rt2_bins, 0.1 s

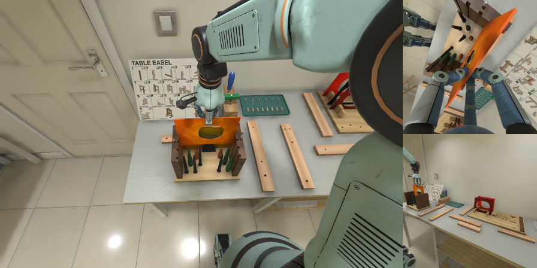R 399 210 285, -3 2 -100, 100 9 -3, 0, tips 0 -10 147, 5 4 145, -5 4 146. Base. Camera 40 213 742, 54 3 -84, 5 -100 0

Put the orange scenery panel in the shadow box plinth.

0 128 128 126 128 128 128 237 128 128 128 128 128 128 128 128 128 128 128 128
